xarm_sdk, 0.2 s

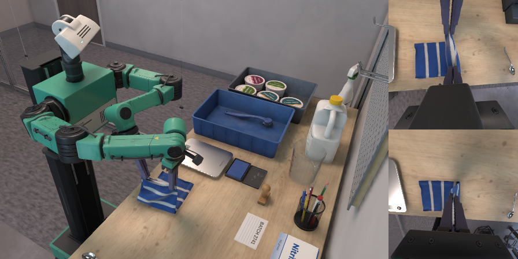R 532 -84 1020, -4 -1 -100, 0 -100 1, 4. L 425 -89 1020, 45 -13 -88, 4 -99 16, 2. Camera 936 -700 1807, -38 71 -60, 87 49 3
right.set_servo_cartesian([532.1, -84.0, 1019.6, 179.5, 2.5, 0.0])
right.set_gripper_position(42)
left.set_servo_cartesian([424.8, -89.5, 1020.3, 169.8, -26.3, 6.7])
left.set_gripper_position(19)

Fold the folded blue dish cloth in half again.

right.set_servo_cartesian([531.9, -51.2, 1006.4, 179.6, 2.2, 0.0])
right.set_gripper_position(3)
left.set_servo_cartesian([424.0, -55.2, 1006.8, 163.6, -25.1, 15.9])
left.set_gripper_position(2)
